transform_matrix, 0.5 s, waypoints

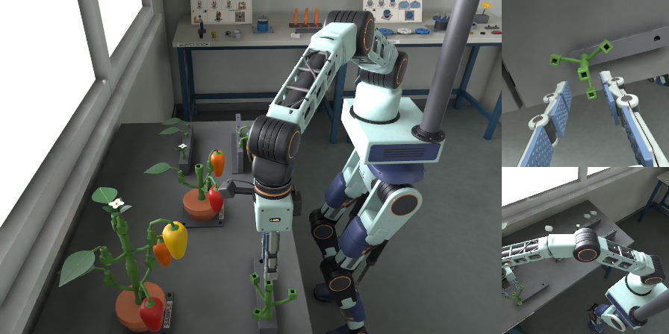R 403 544 205, 0 0 -100, 0 -100 0, 40. Base. Camera 473 1094 821, -5 -82 -58, -100 6 0
matrix: 1.000 0.000 -0.001 0.403 0.000 -1.000 0.003 0.544 -0.001 -0.003 -1.000 0.205; gripper: 0.040
base: 0.000 0.000 0.000

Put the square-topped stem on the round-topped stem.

matrix: 1.000 0.000 -0.002 0.403 0.000 -1.000 0.003 0.547 -0.002 -0.003 -1.000 0.145
